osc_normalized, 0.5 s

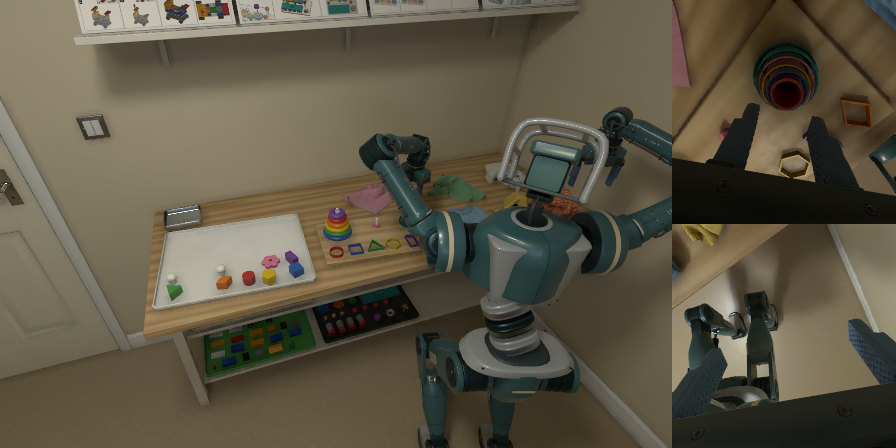R 285 -304 289, 0 0 -100, 0 -100 0, 110. L 445 230 144, 0 0 -100, -76 -66 0, 44. Base. Camera -792 504 909, 81 1 -59, 1 -100 -1

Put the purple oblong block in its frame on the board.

[0.000, 0.000, 0.000, 0.000, 0.000, 0.000, -1.00, -0.225, 0.379, 0.029, -0.003, -0.004, 0.354, 0.27, 0.000, 0.000, 0.000]
